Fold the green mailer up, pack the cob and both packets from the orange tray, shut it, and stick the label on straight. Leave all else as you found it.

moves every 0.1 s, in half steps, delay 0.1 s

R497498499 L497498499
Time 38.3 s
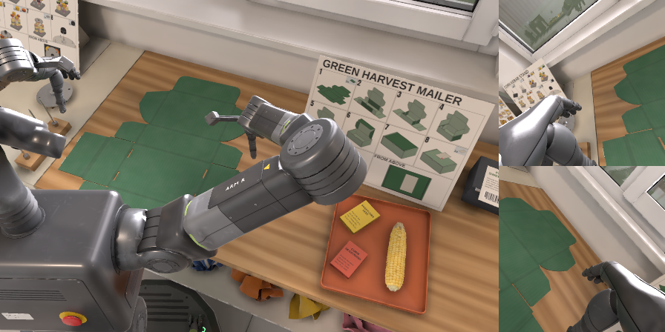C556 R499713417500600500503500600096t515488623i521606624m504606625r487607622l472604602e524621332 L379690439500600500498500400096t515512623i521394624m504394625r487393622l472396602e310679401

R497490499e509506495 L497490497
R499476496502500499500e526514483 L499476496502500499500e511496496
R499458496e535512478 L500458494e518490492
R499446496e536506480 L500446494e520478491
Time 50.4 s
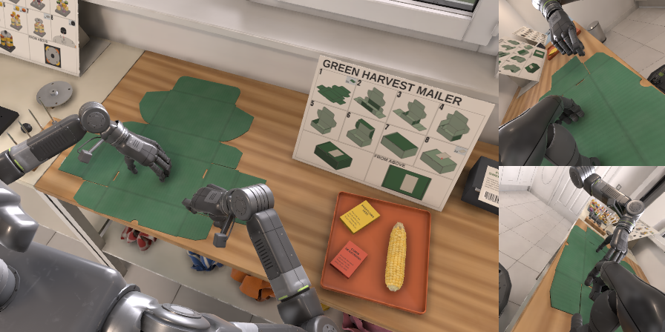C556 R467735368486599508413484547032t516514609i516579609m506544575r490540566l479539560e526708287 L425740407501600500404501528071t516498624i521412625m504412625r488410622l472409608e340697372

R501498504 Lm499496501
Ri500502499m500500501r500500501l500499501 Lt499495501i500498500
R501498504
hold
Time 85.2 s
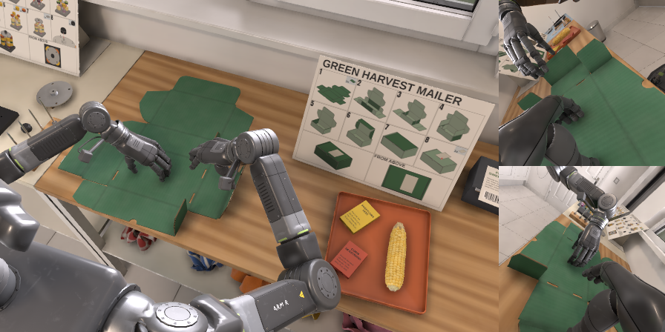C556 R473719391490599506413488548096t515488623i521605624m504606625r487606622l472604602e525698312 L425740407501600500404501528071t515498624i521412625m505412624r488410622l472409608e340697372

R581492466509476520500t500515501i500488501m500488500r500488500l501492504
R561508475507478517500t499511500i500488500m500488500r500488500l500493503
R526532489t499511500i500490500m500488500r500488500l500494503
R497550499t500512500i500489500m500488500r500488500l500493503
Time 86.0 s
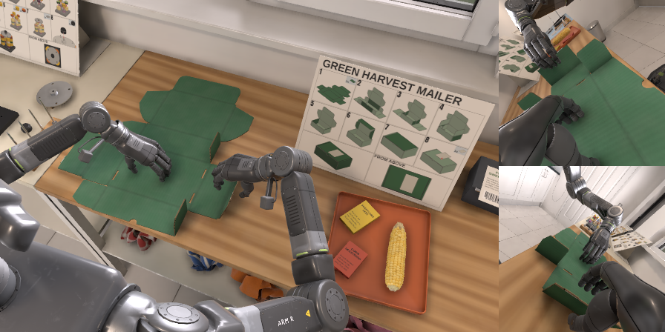C556 R484728385477597508408476532047t515517625i521579626m504579625r487579622l472584609e528701303 L425740407501600501404501528071t515499624i521413625m505412624r488410622l472409608e340697372

Ri500498500m500499500l500495500
Rt501511498i500492499m500496499
Rt500501500i500498500m500499500
Rt500499500i500501500
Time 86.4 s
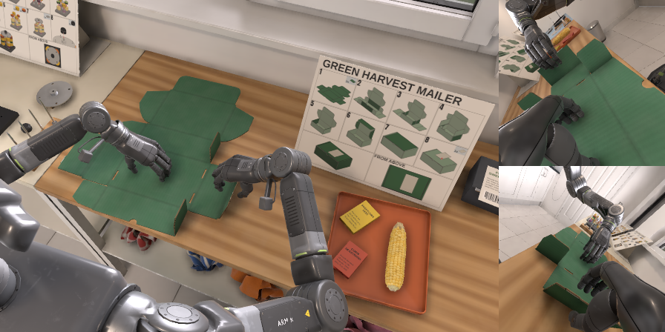C556 R484729385478597507408477533035t515523624i521572625m504574625r487575622l472577609e528701303 L425740407501600501404501528071t515499624i521413625m505412624r488410622l472409608e340697372

Rt500502500i500496500m500496500r500495500l500495500 L496508498
Rt500504500m500495500 L496484498
Rm500495500r500495500l500495500 L496474498
R499498498t500503500i500495500m500495500r500495500l500495500 L499476498t500500499
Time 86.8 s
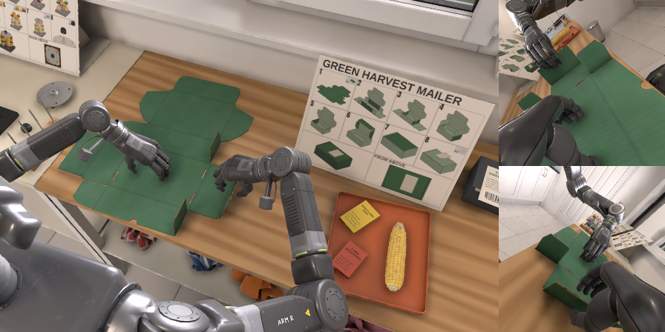C556 R484729386478597507408477533030t515524624i521568625m504570625r487570622l472572609e528701303 L424738407500600500404500529069t515495625i521411625m504411625r488410622l472409608e340696372

Rt500503500i500496500m500495500r500495500l500495500
Rt500504500i500495500m500495500r500495500l501495500 Lt500501500
Rt500504500i500495500m500495500r500495500l501495500
Rt500504500i500495500m500495500r500495500l500495500
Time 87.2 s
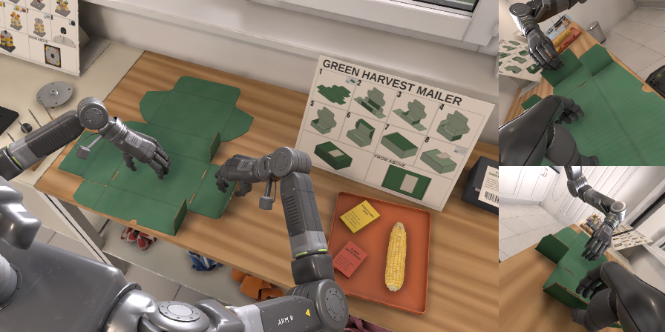C556 R484729386478597507408477533021t515528624i521563625m504564625r487564622l472566609e528701303 L424736407500600500404500528069t515496624i521411625m504411625r488410622l472409608e339695373

Rt500504500i500495500m500495500r500495500l500495500
R499498496t500504500i500495500m500495500r500494500l500495500
Rt499504500i500495500m500495500r500494500l500495500
Rt499504500i500495500m500495500r500494500l500495500 L499498498
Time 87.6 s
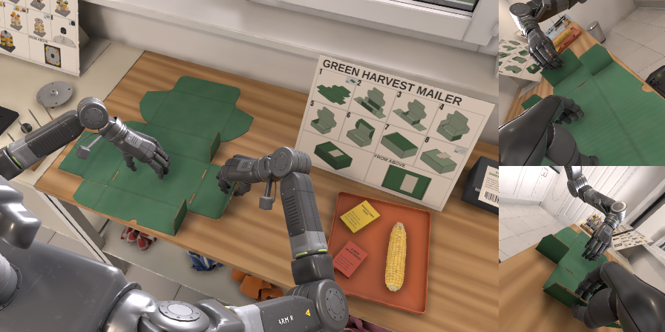C556 R484729385478597507408477533010t516533624i521557625m504558625r487558622l472560609e528701303 L424736407500600500404500528069t515496625i521411625m504411625r488410622l472409608e339695373

Rt500504500i500495500m500495500r500494500l500495500
Rt500505500i500496500m500495500l500496500
Rt500505500
Rt500503499i500498499m500500499r500495499l500495500
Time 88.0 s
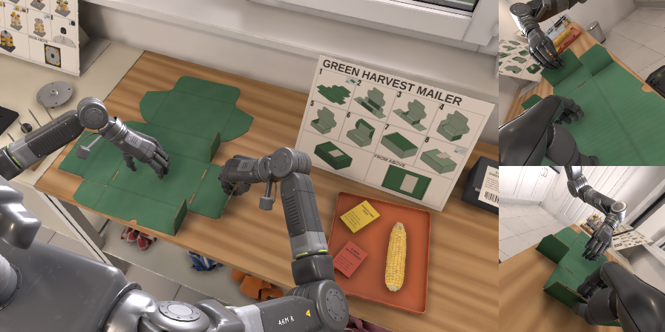C556 R484729385478597507408477533001t515536625i521552626m504552626r487552622l472554609e528701302 L424736407500600500404500528069t515496625i521411625m504411625r488410622l472409608e339695373

R505500497t501507497i500496498m500499499r500498499 L507498495
R515500494502498499500t501512495i500494497m500498498r501497499 L517500493
R530500491i500495498r501497499 L531498488
R544498489500498500500r501497499 L543498485500498500500
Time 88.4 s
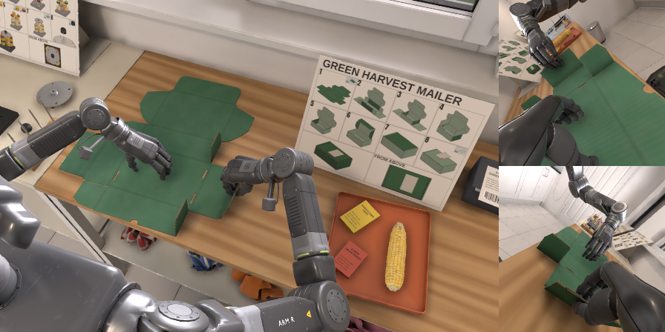C556 R486729385478597508408477532000t515537624i521551625m504552625r487551622l472550609e528701302 L426736407500600500404500528069t515496625i521411625m504411625r488410622l472409608e341696373

R556498486i499494498m500498499 L554498480500496500500
R564498483499498498500 L562498477
R565498482 L563496476502498499500
R566498483500496500500 L563498476502496499500
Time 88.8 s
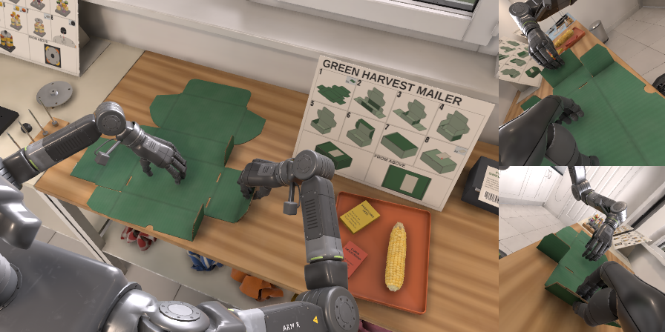C556 R498729382479597507408477531000t515537624i521551625m504552625r488551622l472549609e531698299 L438736402500600500404500527069t515496625i521411625m504411625r488410622l472409608e348697374

R559498486 L556498479
R549498490 L547500480500498500500
R534498493 L534500486
R520498494499498498500 L520500491
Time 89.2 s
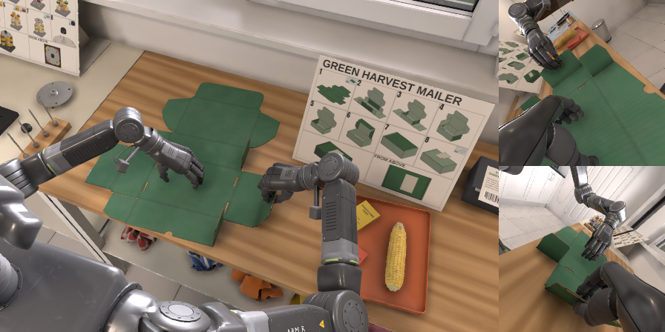C556 R510729379478597507407477529000t515537624i521551625m504552625r488551622l472549609e534696297 L450736398500600500403500525069t515496625i521411625m504411625r488410622l472409608e357699375

R509496496 L508498497
hold
hold
hold
hold
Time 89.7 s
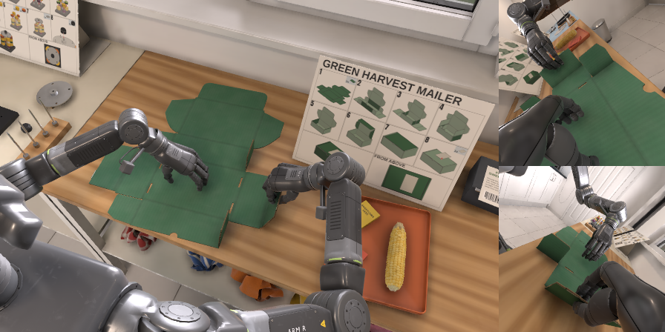C556 R512729378478597507407477528000t515537624i521551625m504552625r488551622l472549609e535695297 L452737397500600500403500525069t515496625i521411625m504411625r488410622l472409608e359699375

hold
R496498498 L496500498
hold
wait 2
L493514500
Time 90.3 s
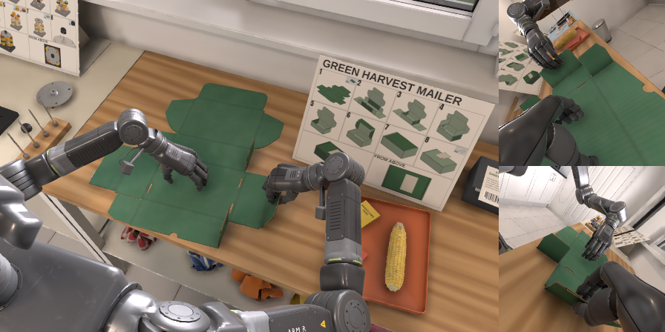C556 R512729378478597506407477528000t515537624i521551625m504552625r488551622l472549609e535695297 L451737397500600500403500525069t515496625i521411625m504411625r488410622l472409608e359699375

L488528501
L486532500e489506495
Ri500495498r500496498 L488526501i500499500m500499501
L488528501
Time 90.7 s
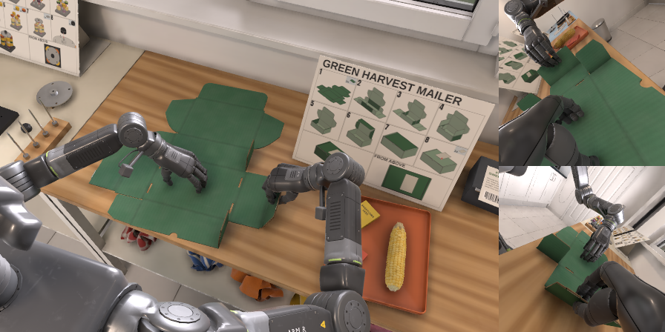C556 R512729378478597507407477528000t515537624i521551625m504552625r488551622l472549609e535695297 L450740397501600501403500525069t515496624i521411625m504411625r488410622l472409608e358700374

hold
Lm499500501
hold
Rt502516495i499494498m500497499r501496498
Rt504528488i499487494m501494497r502494497 Lt499501500i500500501
R497496502t506540478i498480490m501490495r502493496
R491490504497500492500i497479489 Lm499500502
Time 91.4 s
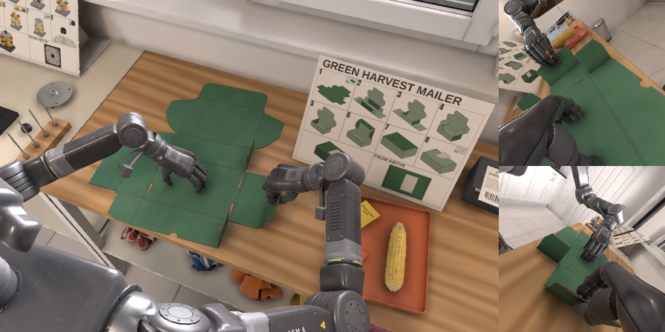C556 R512729378478597507407477528000t515537624i522550625m504551625r487550622l472549609e535695297 L450740397501600501403500525069t515495624i521411625m504411625r488410622l472409608e358700374

R485484506496500483500t506540477m500490495
R482480510494500477500l501498499
R479478512494500477500 Li500499500m499499501
R476472514493500476500
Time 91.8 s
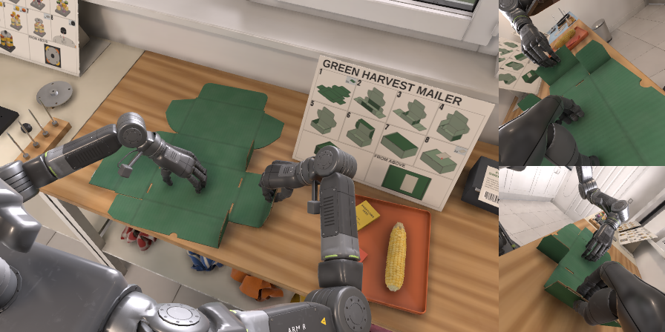C556 R510727379486599505405485528000t515538624i521550625m503550624r488550622l472550609e536693299 L450740397501600501403501525069t515495624i521411626m504411625r488410622l472409608e357700374

R471466515492500471500
R464462515492502467500 Li501499499
R460460516491502462500
R454462517491502462500m503489494
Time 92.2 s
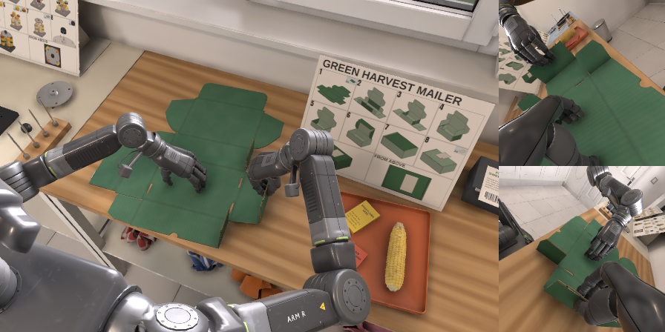C556 R505721380508600497404508527000t515538624i521550625m502550624r488550622l472549609e535689306 L450740397501600501403501525069t515495624i521411626m504411625r488410622l472409608e357700374

R449464518491502462500
R446466520492502464500 Lt500502500
R442470521493500468500e467462569
R439476520493500473500e469454565
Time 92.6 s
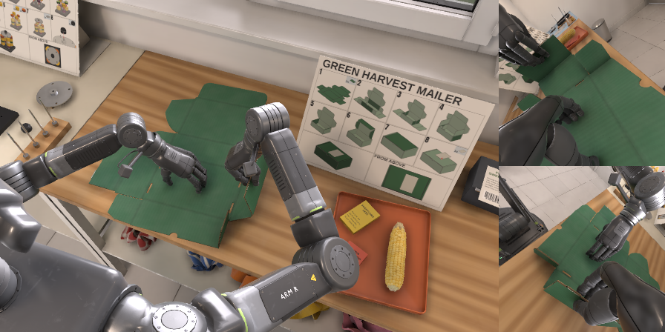C556 R496714383534593490410536526000t515538624i521550625m502550624r488550622l472549609e530684319 L450740397501600501403501525070t515495624i522410625m504411625r488410622l472409608e357700374

R442480518495502475500e470456559
R462488512e478472539
R483494507501502494500
hold
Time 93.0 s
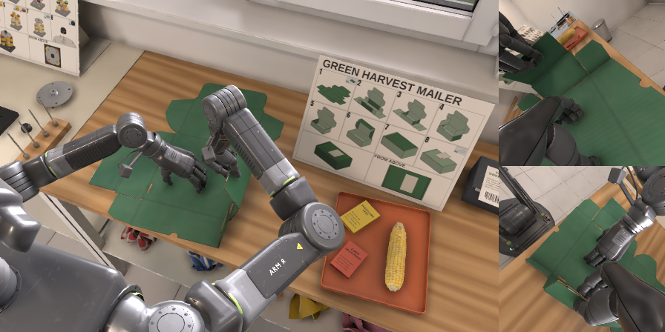C556 R486710386549586485417551524000t515538624i521550625m502550624r488550622l472549609e525676331 L450740397501600501403501525070t515495624i522410625m504411625r488410622l472409608e357700374

hold
R506498501501500504500t504531485i498484492m503490494r501495498l500499500
R511498502503500508500t501511497i499494498m501497499r500498499
R514500500504502509500t500499500i500501500m500501500r500501500l500501500 Lt499502501
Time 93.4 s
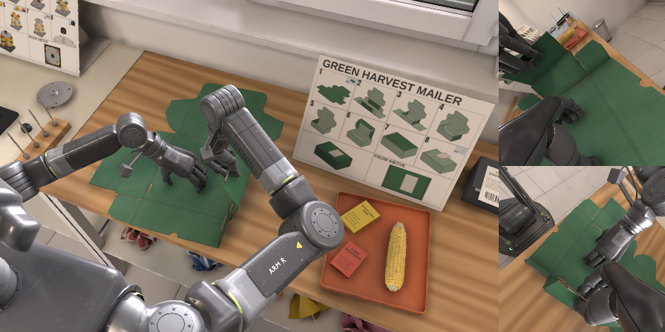C556 R486710386548586486417550524000t515538624i521550625m502550624r488550622l472549609e525676331 L450740397501600501403501525070t515495624i522410625m504411625r488410622l472409608e357700374

R518500497504502512500t500499500r500502500l500502500
R530504494505500521500t500499499i500502499m499502499r500502500
R542506490508500529500t500499499i500502499m499502499r500503500l500503500 Lm500498501
R544508489508500529500t500496499i500508500m499507500r500507500l500507500
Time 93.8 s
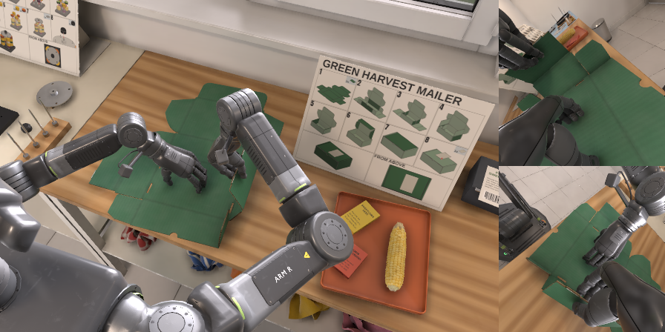C556 R490710385539591488412541525002t515535624i521551625m502552624r487552622l472551609e530678325 L450739397501600501403500525069t515495625i522410625m504411625r488410622l472409608e358700374

R536510492507500524500t500490500i500513501m500511501r500511500l499516500
R530512494505500521500t500486501i500517501m501515501r500518501l500518500
R525506495504500519500t500484501i500517501m501515501r499518500l499518500 Lt500503499
R506468501t500484500i500518500m500513500r500518500l500514500
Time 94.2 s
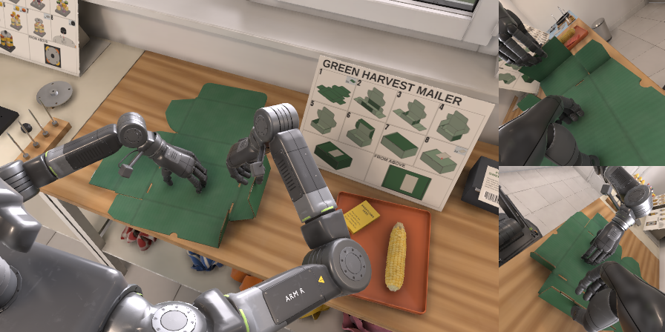C556 R498713383521598494406522527023t515526624i521564625m501563625r487564622l472566609e536681314 L450739397501600501403500525070t515495625i522410625m504411625r488410622l472409608e358700374

R477432509502500506500t500483500i500517500m502518501r501513500l500519500 L488522501
R440436519504500512500i500513500m502517500r501514500l501514500 L478482500
R414472523505500521500t500494500 L464442501498496501500m500498502
R402512524505502521500l501503499 L439426493498490494500t499500500m500501500
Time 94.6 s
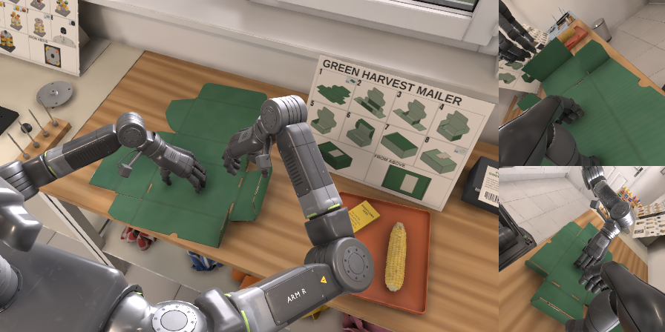C556 R494703385513599497405513528064t515506625i521586626m503584626r488584622l472589609e536679316 L449739397500600500403500525072t515497624i522410625m504409626r488410622l472409609e356699374

R402538519503504515500 L409446480499484491500t500498500m500502499
R412560517503506508500 L393470472498482489500
R424574516503504505500 L391482468498484489500
R443586515502502503500 L392500467498490489500
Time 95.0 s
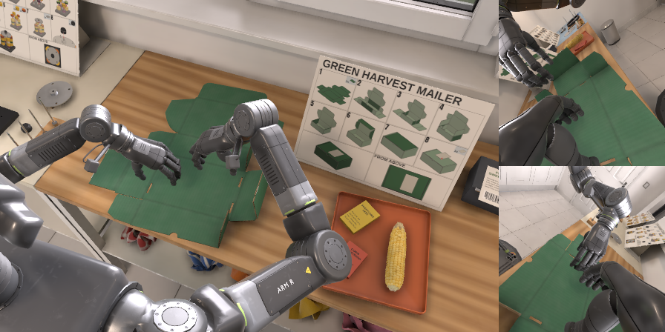C556 R474710390501600499405502530070t515504624i521589626m504589625r488590622l473591608e528687321 L432727395506600500401505515071t515496624i522410625m504411625r488410622l472409608e337697371

R457594512 L395516468498496489500
R475590505 L408526469498500489500
R486576500 L427528472499502491500
R496546498 L459518482
